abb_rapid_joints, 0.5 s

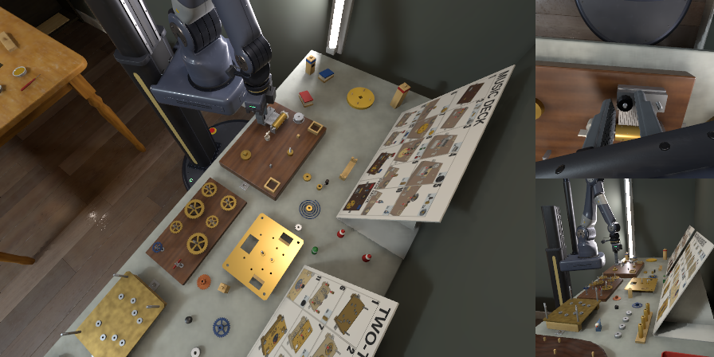R joints 29 24 131 0 25 150, 264 -116 64, 0 0 -100, -2 100 0, 27. Torso joints 505. Base. Camera 470 -598 720, -18 39 -90, 96 27 -8
MoveAbsJ [29.4,23.8,131.4,-0.4,24.6,150.0], vmax, fine, tool0;
g_MoveTo 26.6;
Set_torso [505.0];
Set_base [0.0,0.0,0.0];

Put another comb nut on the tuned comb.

MoveAbsJ [18.7,12.1,123.7,-3.5,40.5,148.1], vmax, fine, tool0;
g_MoveTo 32.6;
Set_base [0.1,0.0,0.0];
